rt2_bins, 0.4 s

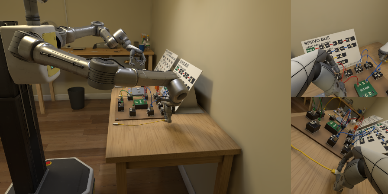R 729 -224 794, 0 0 -100, 5 100 0, 0, tips 18 40 121, 23 63 123, 7 49 68, -11 46 60. L 599 150 1011, -1 -42 -91, -100 0 1, 15, tips 16 -28 122, 18 -73 124, 7 -47 80, -11 -43 71. Base. Camera 488 -1171 1285, 12 93 -35, 99 -12 1

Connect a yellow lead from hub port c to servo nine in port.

0 116 129 190 128 128 128 255 130 128 127 128 128 128 128 128 128 128 128 128 128 128 128 128 128 128 217 128 128 128 128 128 128 128 128 128 128 128 128 128 128 128
